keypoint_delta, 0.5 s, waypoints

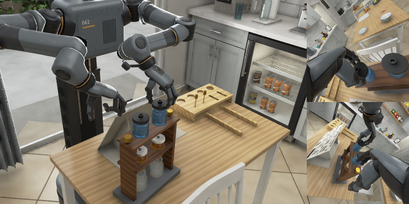R -138 547 845, 0 100 0, 90 0 44, 75, tips 17 1 124, 28 92 125, 6 92 125, -13 40 67. L 43 568 963, 0 100 0, -93 1 37, 52, tips 17 -11 124, 27 -79 125, 6 -79 125, -14 -43 56. Base. Camera 937, 2 51 86, 100 -3 0

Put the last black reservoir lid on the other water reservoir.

R500500500504500502496500498t500500500i500500500m500500500r500500499 L502508500512499496485500507t501485498i499508499m500508499r500500500 B500500500
